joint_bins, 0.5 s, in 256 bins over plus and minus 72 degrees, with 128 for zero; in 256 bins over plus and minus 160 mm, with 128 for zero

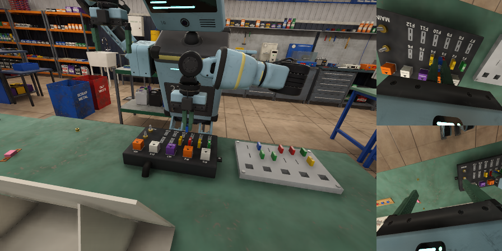R joints 20 136 43 115 -37 91 -132, 350 -253 335, 0 0 -100, 0 100 0, 110. L joints 122 22 -85 106 -85 95 -96, 449 51 107, 0 1 -100, 0 100 1, 8. Torso joints 384. Base. Camera 969 126 371, -89 -12 -44, -17 98 6

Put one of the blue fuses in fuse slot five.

128 128 128 128 128 128 128 255 126 113 126 113 124 126 127 0 128 128 128 128
